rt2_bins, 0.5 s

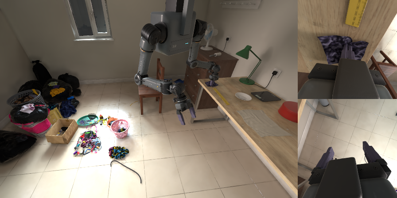R 445 -249 1013, 57 0 -82, 0 -100 0, 94. L 119 623 813, 0 0 -100, -50 -87 0, 1. Base. Camera 762 -790 1607, -65 47 -60, 59 81 0

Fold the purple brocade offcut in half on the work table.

0 128 128 128 128 128 128 0 132 137 157 156 112 127 255 128 128 128
